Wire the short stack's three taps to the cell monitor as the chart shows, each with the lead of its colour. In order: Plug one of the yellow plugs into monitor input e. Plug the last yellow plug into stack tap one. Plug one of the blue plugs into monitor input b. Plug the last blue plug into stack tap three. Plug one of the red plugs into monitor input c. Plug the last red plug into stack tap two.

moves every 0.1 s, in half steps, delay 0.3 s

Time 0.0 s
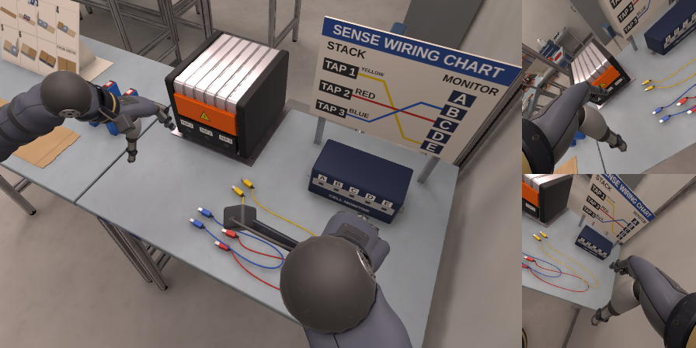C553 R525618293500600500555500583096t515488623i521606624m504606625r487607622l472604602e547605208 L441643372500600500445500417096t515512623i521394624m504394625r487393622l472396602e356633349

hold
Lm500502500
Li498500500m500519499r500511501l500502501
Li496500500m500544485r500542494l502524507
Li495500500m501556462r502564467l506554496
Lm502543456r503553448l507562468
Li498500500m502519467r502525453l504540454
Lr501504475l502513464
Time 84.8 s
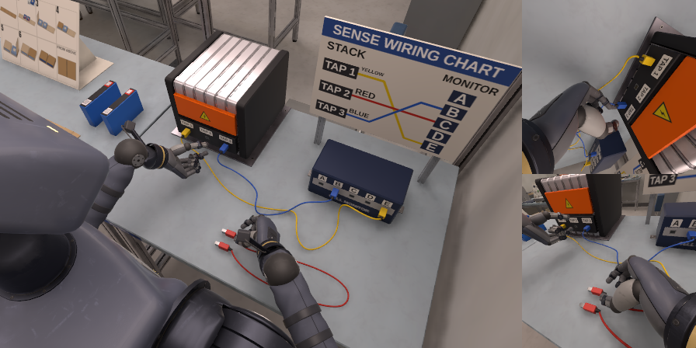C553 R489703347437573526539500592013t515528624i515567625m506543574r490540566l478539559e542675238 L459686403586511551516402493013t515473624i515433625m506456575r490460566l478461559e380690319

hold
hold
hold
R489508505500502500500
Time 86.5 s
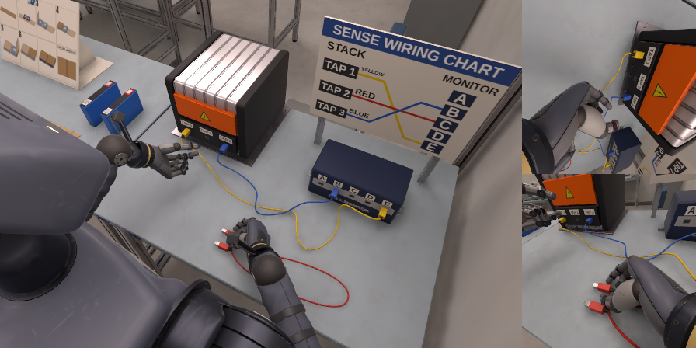C553 R483711350437573527539500592012t515528624i515566625m506543574r490540566l478539559e535680239 L456679396590515541524404483013t515473624i515433625m506456575r490460566l478461559e374689320

Rt500502500i500496500
Rt500503500i500496500
Ri500496500
Rt500503500
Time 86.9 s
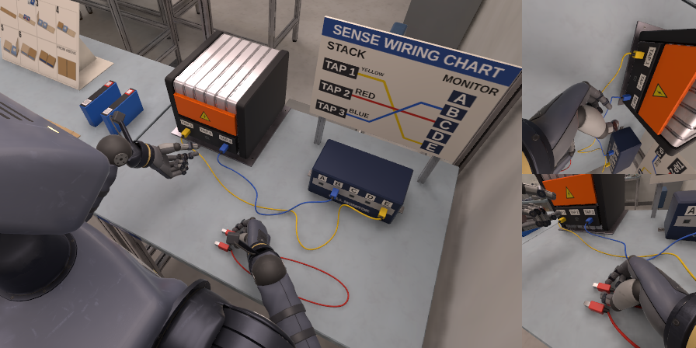C553 R483711350437573527539500592006t515531624i516562625m506543574r490540566l478539559e535680239 L456679396590515541524404483013t515473624i515433625m506456575r490460566l478461559e374689320

Rt500503499i501496498
Rt501508497i502491496m500500497r500500497l501500498
Rt501513496i502487495
Rr500500497l501500497
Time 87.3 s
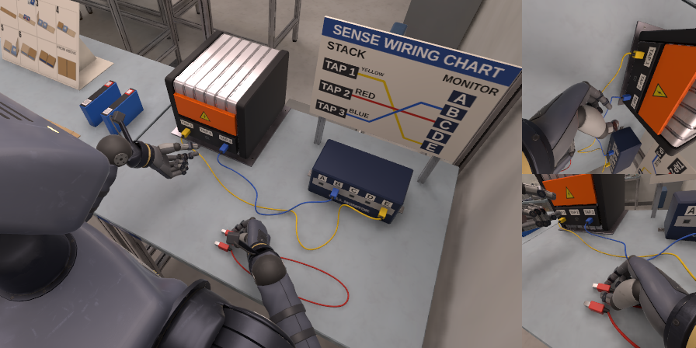C553 R483711350437573527539500592004t515533624i516559626m506543574r490540566l478539559e535680239 L456679396590515541524404483013t515473624i515433625m506456575r490460566l478461559e374689320

Rm500500497r500500497
Rm500500497r500500497l500500498
Rr500500497l500500498
Rm500500497r500500497l500500498
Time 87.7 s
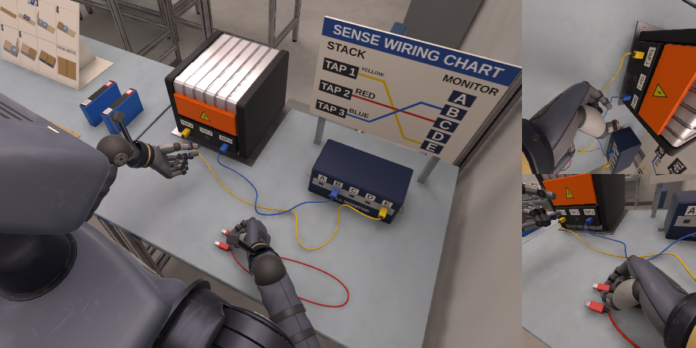C553 R483711350437573527539500592002t515533624i516557625m506543571r490540563l479539557e535680239 L456679396590515541524404483013t515473624i515433625m506456575r490460566l478461559e374689320

R500496500
R500482500498506501500t502512496m500500497r500501497l500501498
R500464500495512503500
R503450498492516505500m500500497l500501498
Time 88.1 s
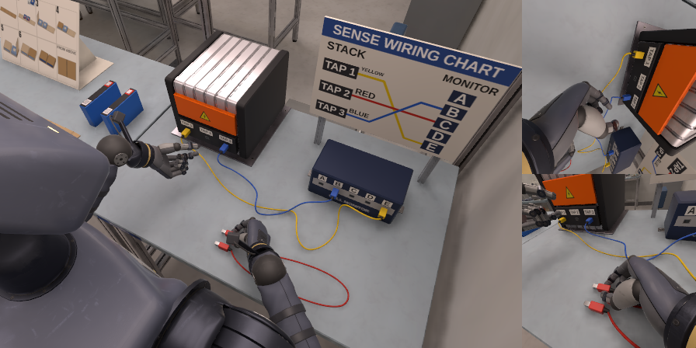C553 R483711350437573527539500592002t515533624i516557625m506544568r490540559l479540554e535680239 L456679396590515541524404483013t515473624i515433625m506456575r490460566l478461559e374689320

R511446498488522507500
R529454501482528513500m500501497r499501499l500501499
R546466502478534521500
R561478504477540528500
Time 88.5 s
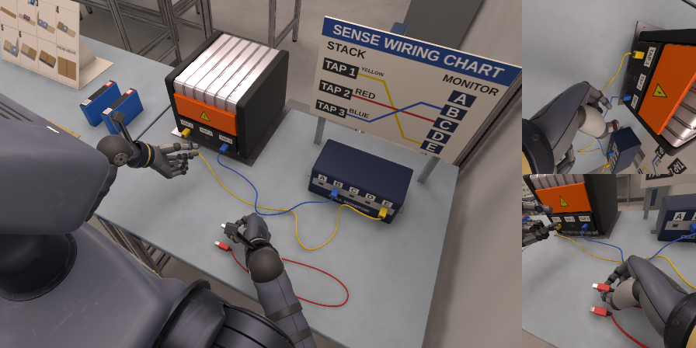C553 R484704349438573529546505588002t515534624i516557625m506544566r490541557l479541552e532681239 L456679396590515541524404483013t515473624i515433625m506456575r490460566l478461559e374689320

R572484502476542534500r500502499e501500506
R575486500476544536500e504498507
R577486499478546540500e499502506
R575488500481548542500e492506503
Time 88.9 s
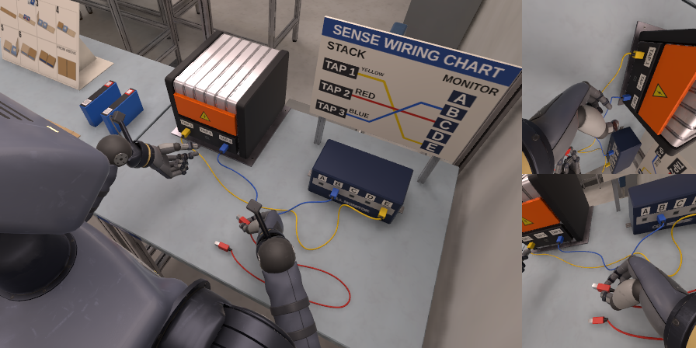C553 R495695350434566536567529568003t515534624i516557625m506545563r490542556l478542551e528684241 L456679396590515541524404483013t515473624i515433625m506456575r490460566l478461559e374689320

R575488500485550540500
R574488499488550541500
R572488498491548543500
R572488498496548543500
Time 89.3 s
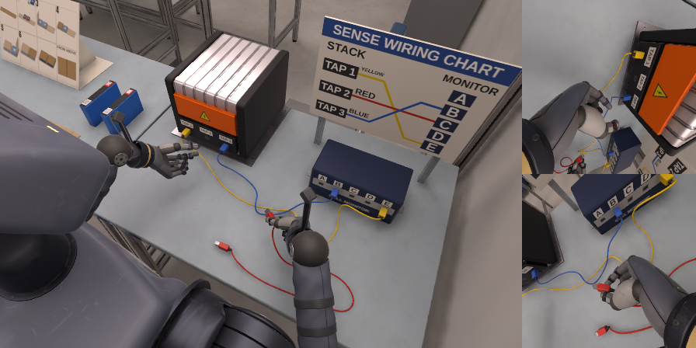C553 R512692351431552551572560536003t515534624i516558625m506545563r490543556l478542551e528684242 L456679396590515541524404483013t515473624i515433625m506456575r490460566l478461559e374689320

R572488498499550543500
R570488499501550544500
R568488500503550543500
R567488501506550541500
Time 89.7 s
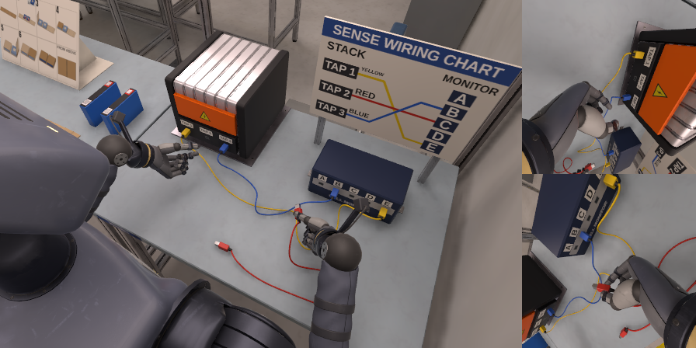C553 R528688351441533573556583507003t515534624i516558625m506545563r490543556l478542551e524686243 L456679396590515541524404483013t515473624i515433625m506456575r490460566l478461559e374689320

R564490505511550540500
R559494520512548538500
R551502537511542533500e487506536
R539520548509532525500e504502526
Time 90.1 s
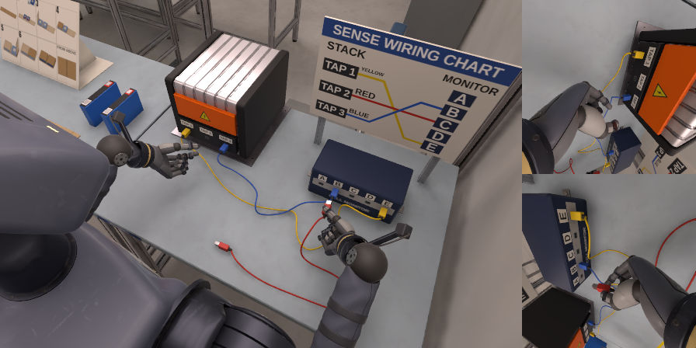C553 R545685352465514593525597495003t515534624i516558625m506545563r490543556l478542551e517688246 L456679396590515541524404483013t515473624i515433625m506456575r490460566l478461559e374689320

R528538549506522517500e509498515
R515550531503512512500e510498496
R504554510501504509500e503498489
R499546498t501512496i502487495e494502490
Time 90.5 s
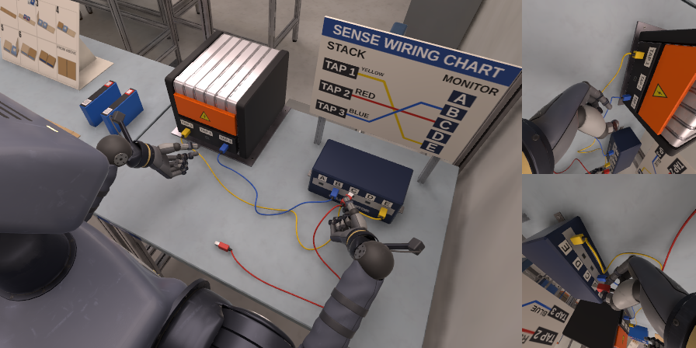C553 R556687360491501600501600499003t515534624i516558625m506545563r490543556l478542551e514690254 L456679396590515541524404483013t515473624i515433625m506456575r490460566l478461559e374689320

R499534498499500503500e492502495
R500518500
R500506500
hold
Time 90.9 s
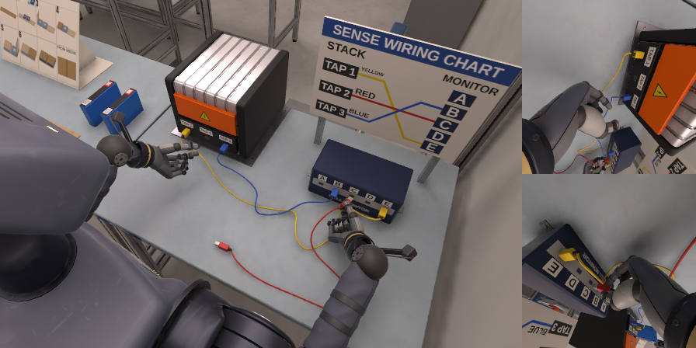C553 R557697363495500600495600500003t515534624i516557625m506545563r490543556l478542551e514690253 L456679396590515541524404483013t515473624i515433625m506456575r490460566l478461559e374689320

hold
R502502503502500499500
R505502508503500498500
R507502512503500498500
R506502510
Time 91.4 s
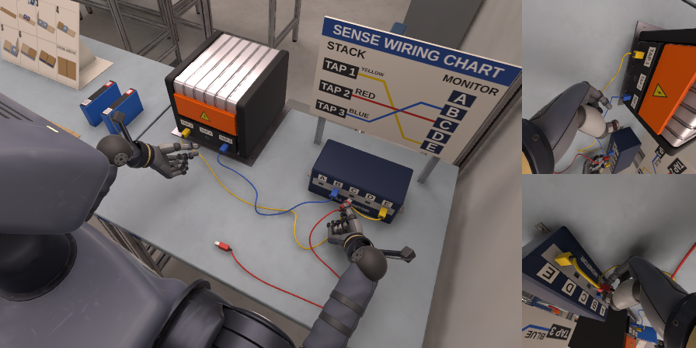C553 R557699363495500600495600500003t515534624i516557625m506545563r490543556l478542551e514690253 L456679396590515541524404483013t515473624i515433625m506456575r490460566l478461559e374689320

R504500510502502499500
R504498510
R501500506500500500500
R498500504
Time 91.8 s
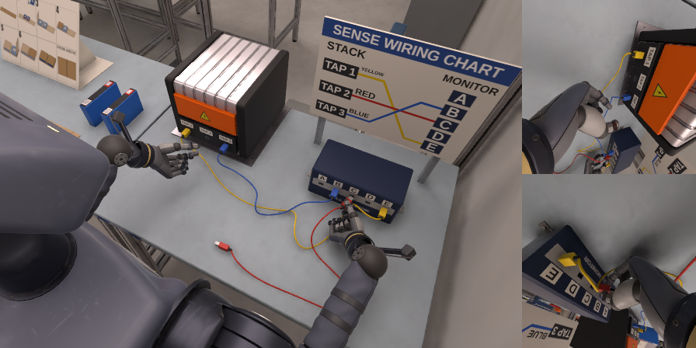C553 R559699365495498600496600502003t515534624i516557625m506545563r490543556l478542551e514690254 L456679396590515541524404483013t515473624i515433625m506456575r490460566l478461559e374689320

R498500504500496500500
R500500504501492502500
R507500503499484506500
R511500503498482508500
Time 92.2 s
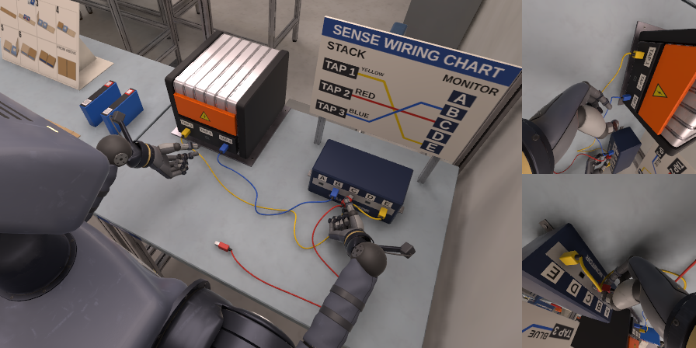C553 R559699367495498600496600502003t515534624i516557625m506545563r490543556l478542551e514690256 L456679396590515541524404483013t515473624i515433625m506456575r490460566l478461559e374689320

R513498502498492508500
R511498503496504509500
R509496504495516508500
R508496505496522505500
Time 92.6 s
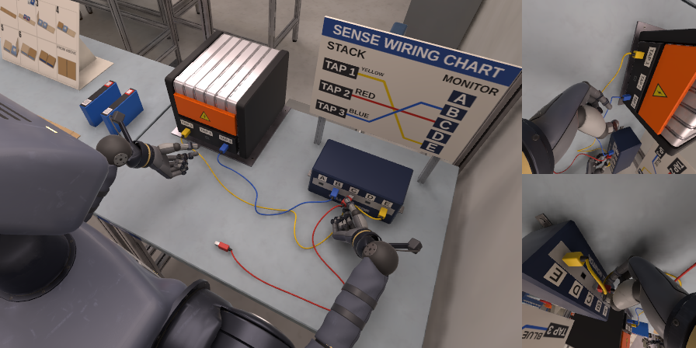C553 R560700367485498599491600501003t514534623i516557625m506545563r490543556l478542551e520689257 L456679396590515541524404483013t515473624i515433625m506456575r490460566l478461559e374689320

R503498505494524499500
R502498503494524494500
R503496505495522492500
R503496505495520492500
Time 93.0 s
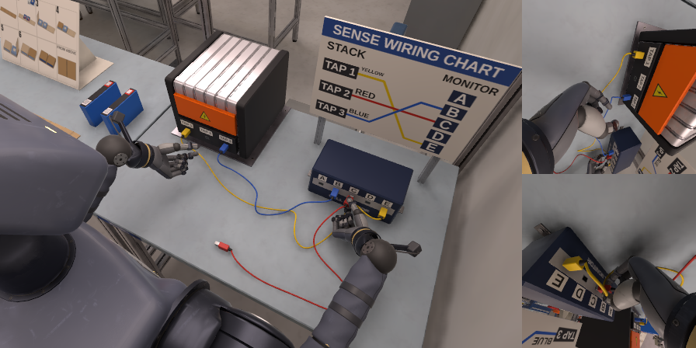C553 R561699367496501600487599499002t513534623i516557625m506545563r490543556l478542551e518689258 L456679396590515541524404483013t515473624i515433625m506456575r490460566l478461559e374689320

R500498504497512495500
hold
hold
R509498506500494504500t504515495i503484494
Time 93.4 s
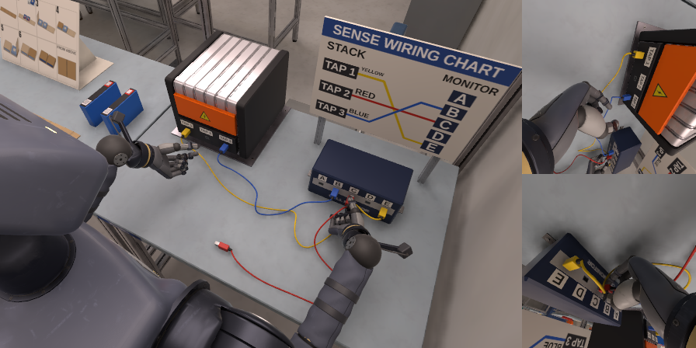C553 R561699367511505599492600496002t513534623i516557625m506545563r490543556l478542551e512691259 L456679396590515541524404483013t515473624i515433625m506456575r490460566l478461559e374689320

R511498510501488509500t505525490i505475488m500500501r500500501
R513498513501492509500t505528488i505472486
R512496516501498509500
R510496520501500509500m500500499r500500499
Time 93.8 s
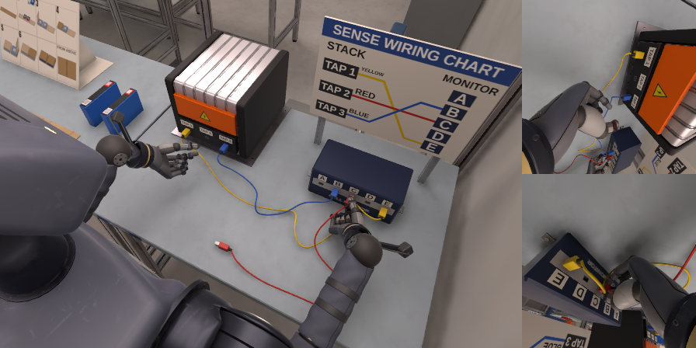C553 R562699367508506600490599495002t513534623i516557625m506545563r490543556l478542551e513690259 L455679396590515541524404483013t515473624i515433625m506456575r490460566l478461559e374689320

R510496524501502506500
R511496526502502503500
R511496526502502503500
R509496522
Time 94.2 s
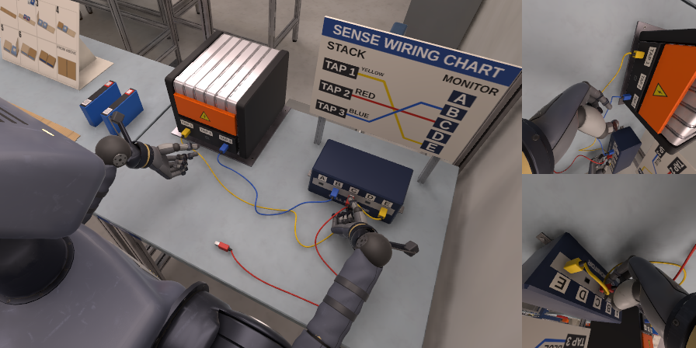C553 R562699368504506600483598495000t511536622i517558625m506545563r490543556l478542551e516690261 L455679395590515541524404483013t515473624i515433625m506456575r490460566l478461559e374689320

R508496521501502502500
hold
hold
R505496516t508523491i504473487
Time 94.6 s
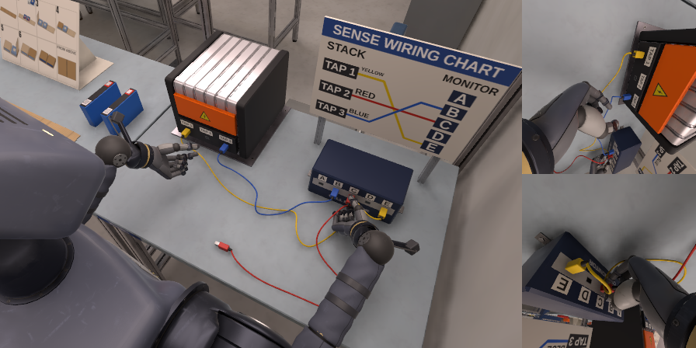C553 R563699369505506600480598495000t510537622i517558625m506545562r490543556l478542551e517689263 L455679395590515541524404483013t515473624i515433625m506456575r490460566l478461559e374689320

R502496511t508521492i504475489
R501496509t507514496i502482493m500500502r500499502l500499501
R499496506t505501500i500497498m500499507r500498506l501498505
Rt505492502i499507500m500500507
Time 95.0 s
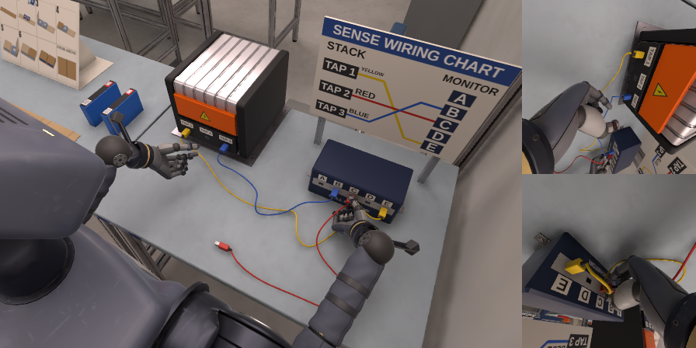C553 R563699369505506600480598495000t510537622i517558625m506545562r490543556l478542551e517689263 L456679395590515541524404483013t515473624i515433625m506456575r490460566l478461559e374689320

Rt505491502i499509500m500499509r500498508l501499507
Rt504490502i499509501r500499505
Rt502493501r500500504
Rt502494501i500501500m500500502l500500501
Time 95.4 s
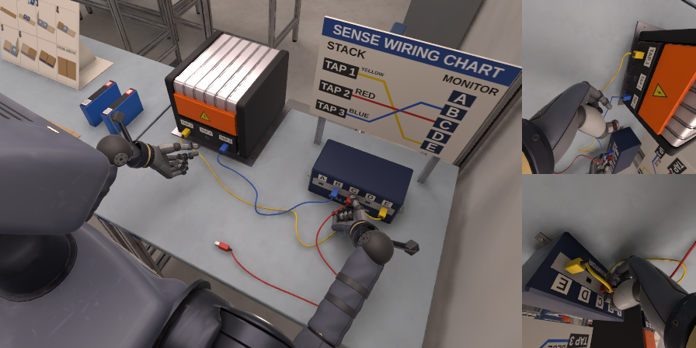C553 R563698369505506600480598495006t514533623i515562625m506544569r490541561l479540556e516690262 L456679396590515541524404483013t515473624i515433625m506456575r490460566l478461559e374689320

R502500499t502496501i500497500e506498494
R501500478
R498496454500498496500
R494478445497490480500t500502500
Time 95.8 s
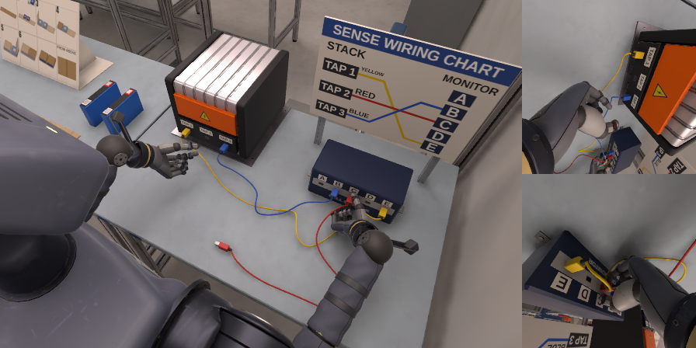C553 R562698369505506600480598496013t514528624i515568625m506543574r490540566l479539559e516690263 L456679396590515541524404483013t515473624i515433625m506456575r490460566l478461559e374689320

R490458450497482464500t499503500
R484452456495472454500
R473454465492464449500
R459468471491454451500
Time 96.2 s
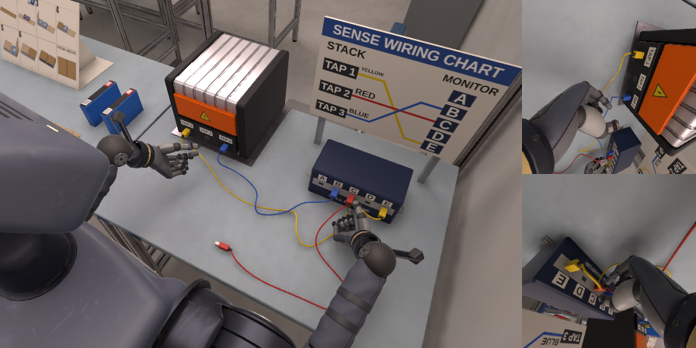C553 R562695360501506600491599494014t516526625i515565626m506543574r490541566l479539559e516689254 L456679396590515541524404483013t515473624i515433625m506456575r490460566l478461559e374689320

R446484477488446458500
R437494482487442463500
R432500486488442465500e556468477
R431502487488442465500e553470486
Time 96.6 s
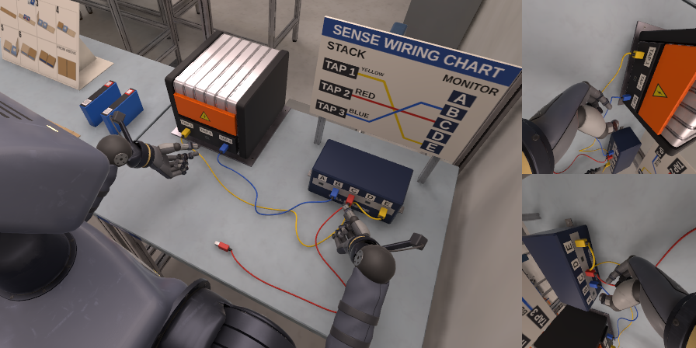C553 R553687352475517595530595491012t515528625i515565626m506543574r490541566l479539559e524686243 L456679396590515541524404483013t515473624i515433625m506456575r490460566l478461559e374689320

R428500486488442462500e546472498
R426498487492442460500
R426500487493444462500
R424500488495444461500
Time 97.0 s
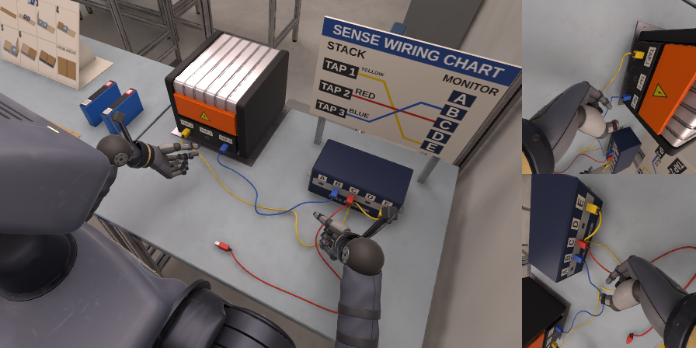C553 R539688349447534578554584499012t515528625i515565626m506543574r490541566l479539559e535679238 L456679396590515541524404483013t515473624i515433625m506456575r490460566l478461559e374689320

R422500487498444459500
R419500487500446458500
R418500485502448458500
R415500484505448459500
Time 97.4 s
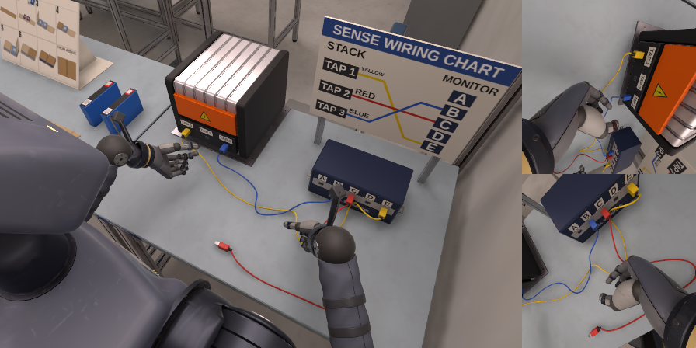C553 R520689344433560545574562527012t515528625i515565626m506543574r490541566l479539559e543675240 L456679396590515541524404483013t515473624i515433625m506456575r490460566l478461559e374689320

R413502486509448457500
R415508484511450458500
R419514487515454460500
R434530492516460464500
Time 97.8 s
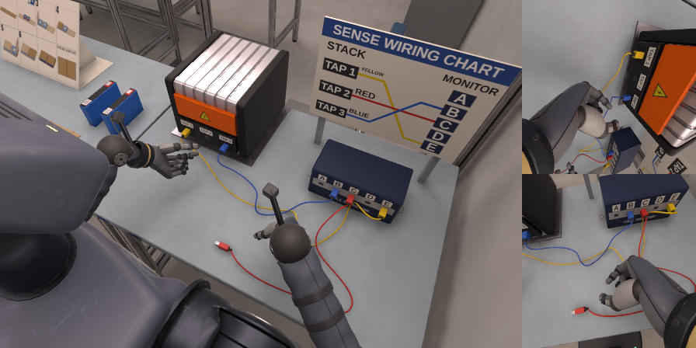C553 R501690340443580521573536558012t515528625i515565626m506543574r490541566l479539559e545675248 L456679396590515541524404483013t515473624i515433625m506456575r490460566l478461559e374689320

R452544499515466472500
R469546503512474481500e501500494
R482538504509482488500
R493522504505492492500
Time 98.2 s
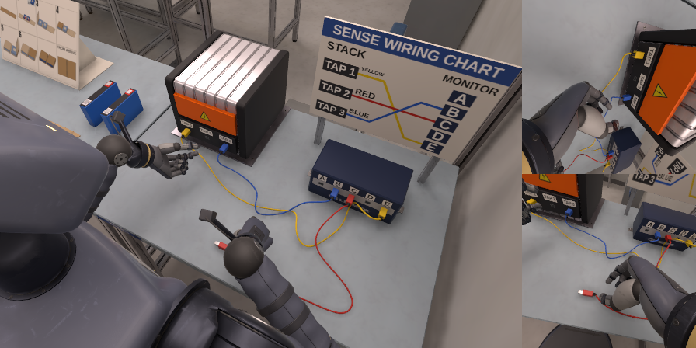C553 R486695337463592515556509583012t515528625i515565626m506543574r490541566l479539559e541678253 L456679396590515541524404483013t515473624i515433625m506456575r490460566l478461559e374689320

R498508501
hold
hold
R492510505500496500500
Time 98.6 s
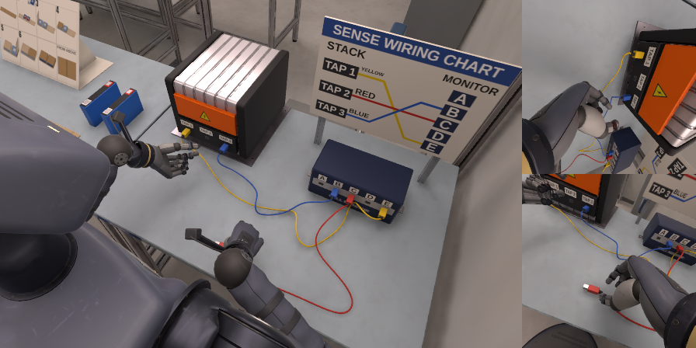C553 R483702338470594516547500588012t515528625i515565626m506543574r490541566l479539559e541678253 L456679396590515541524404483013t515473624i515433625m506456575r490460566l478461559e374689320

R482520509500492500500
R479524511500492500500
R479526511500494500500
R485526507500496500500
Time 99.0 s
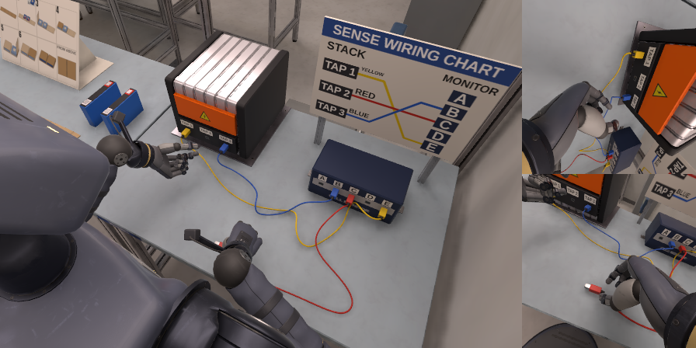C553 R482704339470594515545500589012t515528625i515565626m506543574r490541566l479539559e541679253 L456679396590515541524404483013t515473624i515433625m506456575r490460566l478461559e374689320

R492520503t500506500i501495500
R498512501t500505499i500496499
R500504500t500510498i501491498m500500497r500500498l500500498
Rt500502499i500498499m499500500r500499500l500499500
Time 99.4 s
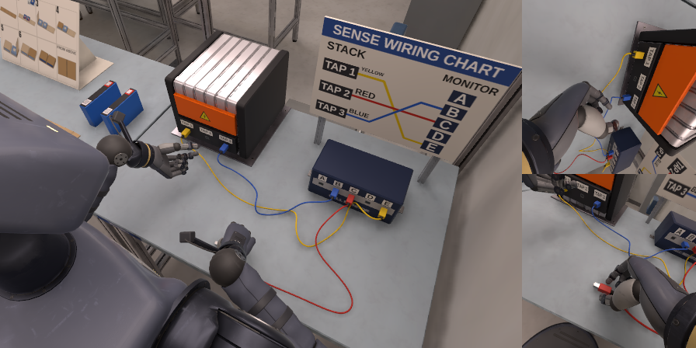C553 R478709341469594514541500591011t515528625i515565626m506543574r490541566l479539559e538680254 L456679396590515541524404483013t515473624i515433625m506456575r490460566l478461559e374689320

Rt500505499i501495499m500500499r500500499l500500499
Rt501509498i501492498m500500497r500500497l500501498
R500498500500498500500t501511497i501490497l501501497
R498496501500488500500i501490497
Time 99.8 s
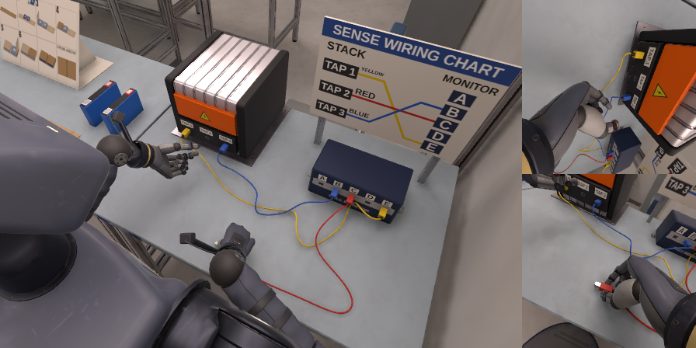C553 R478710341469594514541500591003t515534624i516560625m506543573r490540565l479539559e538681254 L456679396590515541524404483013t515473624i515433625m506456575r490460566l478461559e374689320

R496494505500476500500t501510497m500500497r500500497l501501498
R494490506501464502500m500500497l500500498
R493490507501454502500m500500497r500500497l500500498e553462533
R491490508500446500500t501509497i502491497m500500497r500500497l500500498e558454544
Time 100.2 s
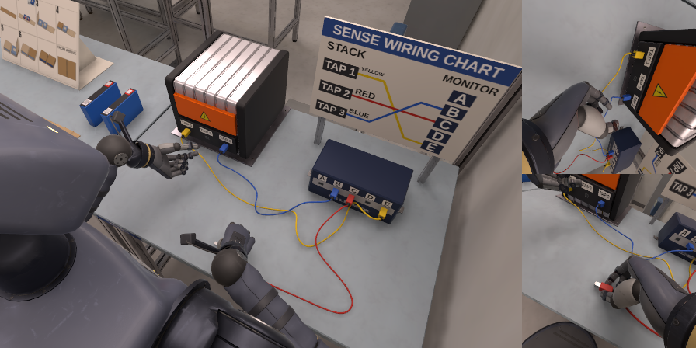C553 R477710341468594512535500594002t515535624i516559625m506544570r490540562l479540556e539680254 L456679396590515541524404483013t515473624i515433625m506456575r490460566l478461559e374689320

R489492509498438501500t501508498i501492498m500500497l500501498
R489496509498434501500i501493498m500500497r500501498l500501498
R490498511500432500500t501507498l500501498
R490498511501432502500t501506498i501494498m500501498r499501499
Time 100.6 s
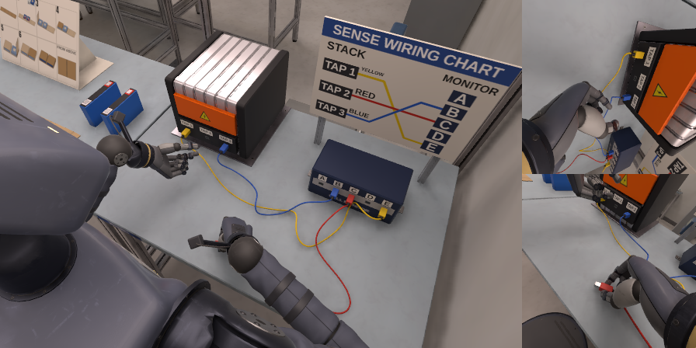C553 R475708342466594500499500600002t515535624i516559625m506544566r491540559l479540553e549672261 L456679396590515541524404483013t515473624i515433625m506456575r490460566l478461559e374689320

R489498512499434503500t501504499i501496499m500501500r499502500
R487498510498434501500t500503499i500497499m500500502r499501501l500499501
R487498510500432500500t500504499r500500502l500499502
R486500508500434500500m500499503
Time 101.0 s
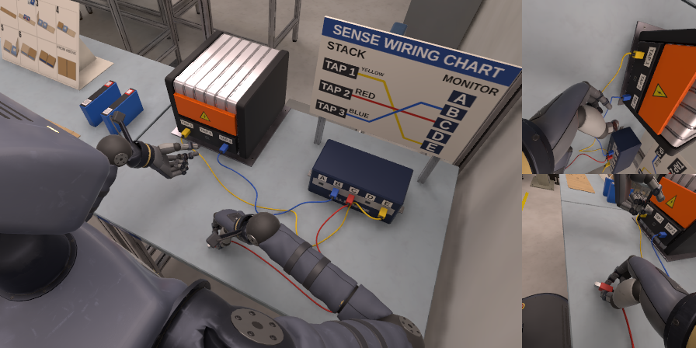C553 R473708344471594483450500587003t516535624i516559625m506544563r490541557l478541551e558661274 L456679396590515541524404483013t515473624i515433625m506456575r490460566l478461559e374689320

R488504507498438501500i501495499m500500502l501500502
R489506505499446503500t500505498m500500501
R490508504501456502500t500506498i501494498l501500500
R494510501500466500500m500500499
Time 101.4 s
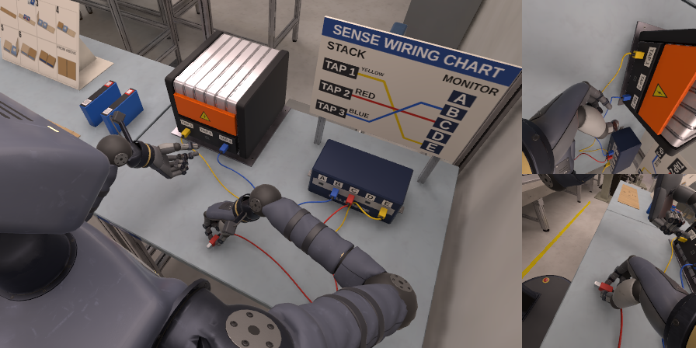C553 R471708345483594471415501552003t516534624i516560625m507544566r490542559l478540553e557655290 L456679396590515541524404483013t515473624i515433625m506456575r490460566l478461559e374689320

R497508502500476500500
R497504502500488500500t500508498i501492498r500501499
Rt501511497i502490497m500501498r500501498l500501499
Ri502489497l500501498
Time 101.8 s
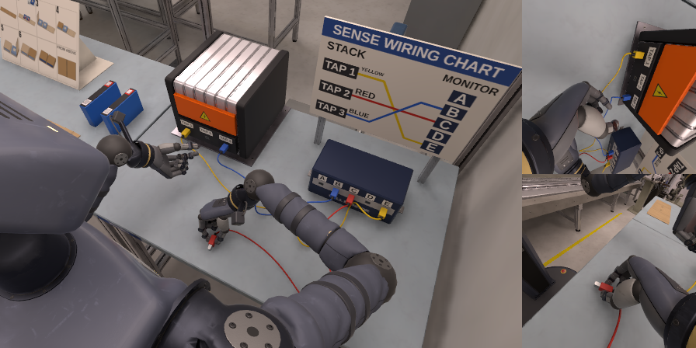C553 R470710346492594466403500524002t516535624i516560625m507544566r490542559l479540553e551655300 L456679396590515541524404483013t515473624i515433625m506456575r490460566l478461559e374689320

Rt501510497m500501498r500501498
Rt501507498i501493498 L500500500501502502500
Rt500502499i500498499m500499500r500500501l500500501 L501500497503512505500
Rt500499500i500501500m500499501 L502500492506524510500
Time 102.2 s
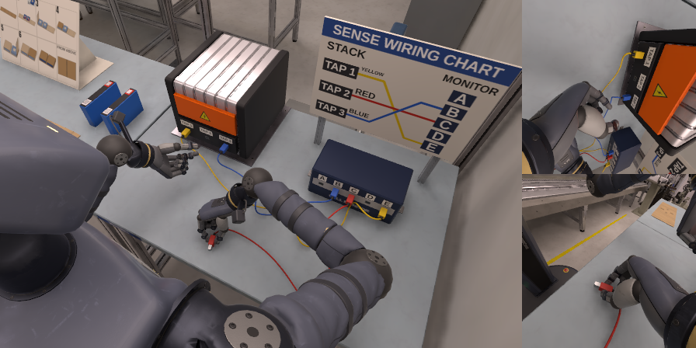C553 R469710346493594466402500521002t516535624i516559625m507545564r490542557l478541552e549656302 L456679396590515541524404483013t515473624i515433625m506456575r490460566l478461559e374689320

Rt500498500i500502500 L504500488511534514500
Rt500497500i500503500 L506500487516544518500
Rt500496500i500504500 L508502483522554520500
R500496500t500495500i499505500m500500502r500498503l501498503 L511502479524560520500
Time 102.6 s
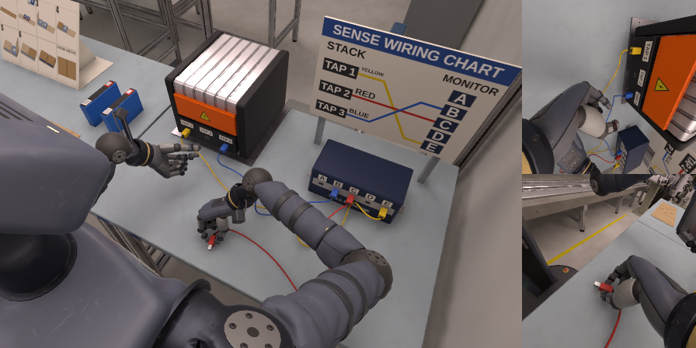C553 R469710346493594466402500521004t515534624i516561625m507544564r490542558l478541553e549656302 L456679394593519530527406477013t515473624i515433625m506456575r490460566l478461559e372688323

R500476500t500496500m500498504r500498504l500499503 L511500479528562518500
R504450502t500497500m500500507r500500504l500500503 L511502479531562516500
R518432510499510498500r500500503l500500503 L514502477531562512500
R537426522498520497500m500501504l500500502 L516500476531562509500
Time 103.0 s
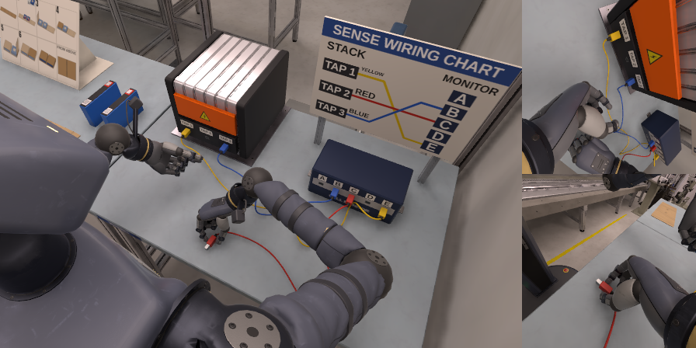C553 R469709346493594466402500521011t515529624i516565625m507544566r490541560l479540554e549656302 L458680389595531494524417450013t515473624i515433625m506456575r490460566l478461559e363682334

R566436539494534494500r500500502 L516502476532562506500
R590452555491548494500m499500502r500500502l500500501 L516504473533564503500
R599460561491554494500e540458473 L518506472531564500500
R599460561490556495500e535458476 L518506472528564496500
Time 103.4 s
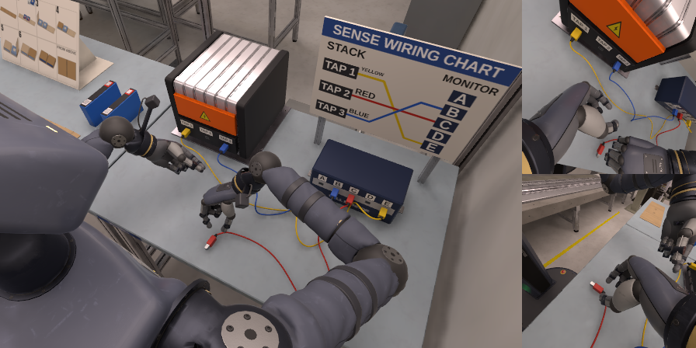C553 R475694350491594466405502531013t515527624i515567626m507544572r490541563l478540557e554650302 L461681383581544461501433425013t515473624i515433625m506456575r490460566l478461559e358675343

R601458560490554495500m500500501r500499501l501499501e530462479 L520508471528566492500
R598460559491552496500e524466485 L522510470527566490500
R590464555491550496500 L522510470523566488500
R579468548492544498500l500500501 L522512467520566487500
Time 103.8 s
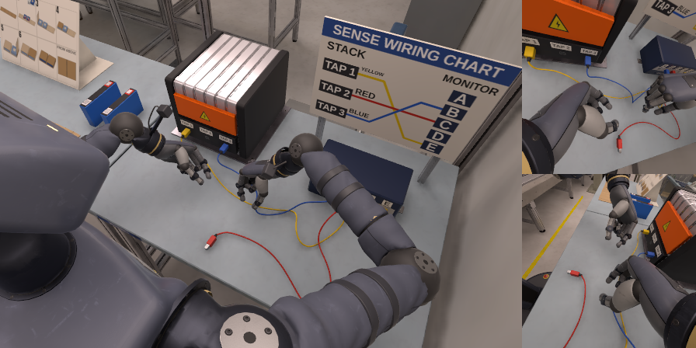C553 R496685363481592465426510566013t515527624i515567626m506544574r490541565l478540558e562641296 L464683376556555438461452421013t515473624i515433625m506456575r490460566l478461559e358671350

R563474536494534499500 L524514466518566487500
R545482526494524499500 L524514464515568486500
R526490515497514499500 L524516464512568485500
L524520464511568484500
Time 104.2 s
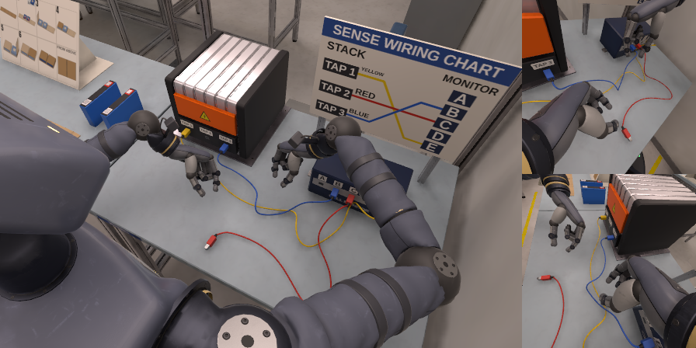C553 R515677374470590468454516587013t515527624i515567626m506543574r490540566l479539559e566634294 L468686368527563427423469445013t515473624i515433625m506456575r490460566l478461559e364670356

L520526464510566482500
L516532464507564481500
L507540470505556481500
L501544476503546482500
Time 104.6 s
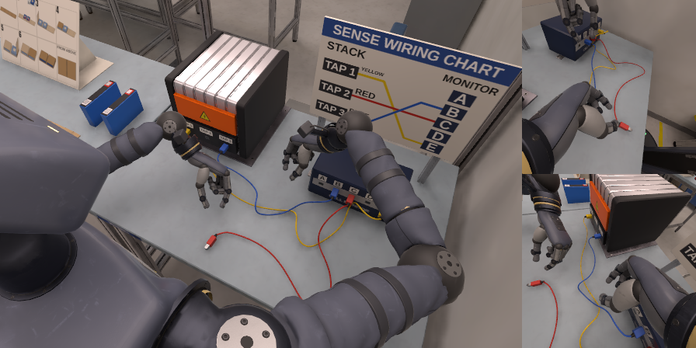C553 R519675377467589469462517591013t515527624i515567626m506543574r490540566l479539560e567633294 L472690360496569427402483489013t515473624i515433625m506456575r490460566l478461559e377671362

L498540482500534486500
L497532488500524488500
L499518494500512493500
hold
